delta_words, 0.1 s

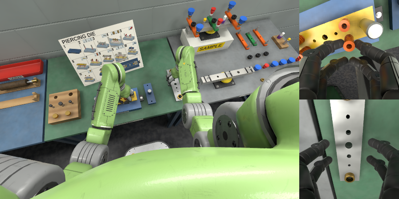R 169 788 458, 0 100 0, -98 0 -22, 68, tips 19 -43 147, 18 42 147, -18 42 146, -18 -43 147. L -140 713 302, 0 100 0, 99 0 -11, 15, tips 18 15 147, 18 -16 147, -18 -9 145, -18 8 145. Base. Head -13 67. Camera 833, 0 92 39, 100 0 0

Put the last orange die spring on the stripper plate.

R right 0 open 1t500500500i500500500m500500500r500500500 L down 2 away 1 close 15t500495499i500507498m500499500r500501500 E500500
